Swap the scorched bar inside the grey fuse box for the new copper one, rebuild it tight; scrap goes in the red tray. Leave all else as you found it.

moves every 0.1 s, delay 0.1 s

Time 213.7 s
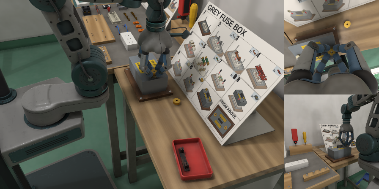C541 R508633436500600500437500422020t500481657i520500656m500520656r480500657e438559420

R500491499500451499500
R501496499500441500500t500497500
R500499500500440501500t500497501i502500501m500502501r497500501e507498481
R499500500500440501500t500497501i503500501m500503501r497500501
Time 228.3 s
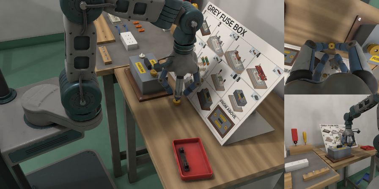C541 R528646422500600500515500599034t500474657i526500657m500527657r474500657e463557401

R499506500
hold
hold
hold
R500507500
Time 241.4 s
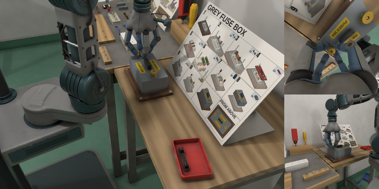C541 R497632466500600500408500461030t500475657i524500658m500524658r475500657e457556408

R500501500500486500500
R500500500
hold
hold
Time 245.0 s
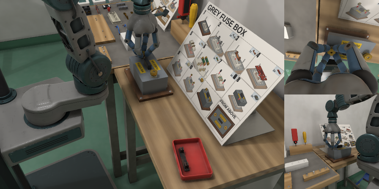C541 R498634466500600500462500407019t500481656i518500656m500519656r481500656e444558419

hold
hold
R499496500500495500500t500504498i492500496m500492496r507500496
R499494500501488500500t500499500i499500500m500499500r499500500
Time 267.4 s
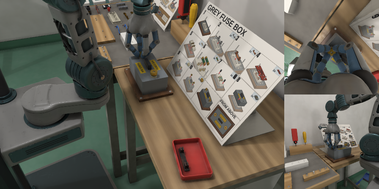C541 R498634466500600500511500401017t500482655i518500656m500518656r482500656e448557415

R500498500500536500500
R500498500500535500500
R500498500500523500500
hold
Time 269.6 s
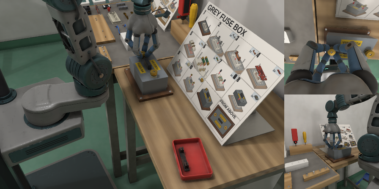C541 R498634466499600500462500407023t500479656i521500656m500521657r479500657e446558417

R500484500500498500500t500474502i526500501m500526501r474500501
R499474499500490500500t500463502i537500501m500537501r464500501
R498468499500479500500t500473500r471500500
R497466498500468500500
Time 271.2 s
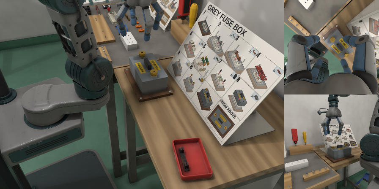C541 R496609465499600500539500408100t500440657i559500658m500559658r440500657e448558413

hold
hold
hold
hold
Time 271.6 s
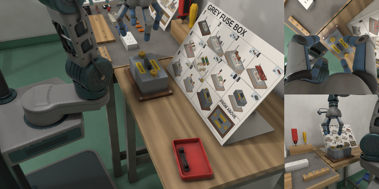C541 R496609465499600500538500408100t500440657i559500658m500559658r440500657e448558413

done
